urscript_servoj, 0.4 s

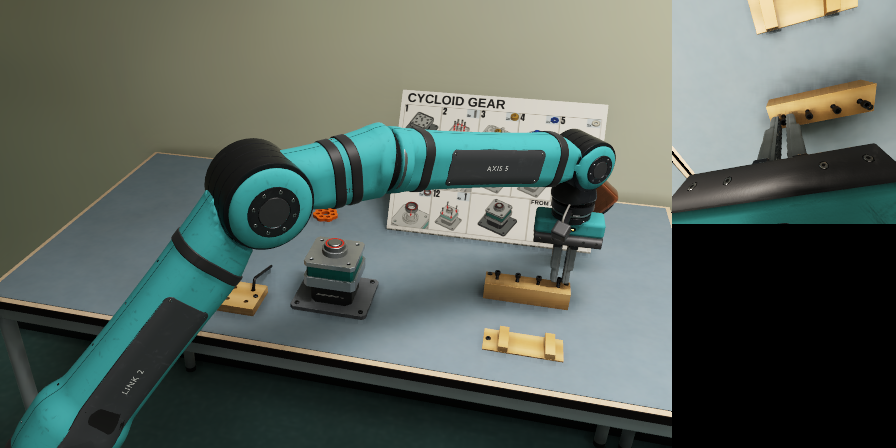R joints 57 37 64 0 79 -51, 578 -791 60, 0 0 -100, 10 99 0, 9. Camera -499 -557 749, 86 14 -49, 15 -99 -1
servoj([0.9913, 0.6445, 1.1104, -0.0007, 1.3787, -0.8879])
rq_move(235)

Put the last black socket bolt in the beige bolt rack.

servoj([0.9919, 0.6454, 1.1102, -0.0016, 1.3790, -0.8884])
rq_move(200)
